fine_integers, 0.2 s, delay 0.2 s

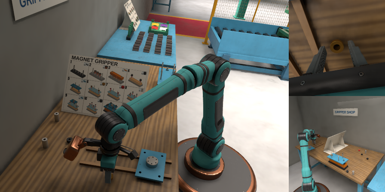R 655 480 31, 0 0 -100, 10 100 0, 48. Base. Camera 623 1075 745, -9 -85 -52, -99 4 11
65478,47951,3083,-1523,-31335,10,4787,0,0,0

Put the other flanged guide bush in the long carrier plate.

65547,47949,2289,-1528,-31341,12,4787,-3,18,1
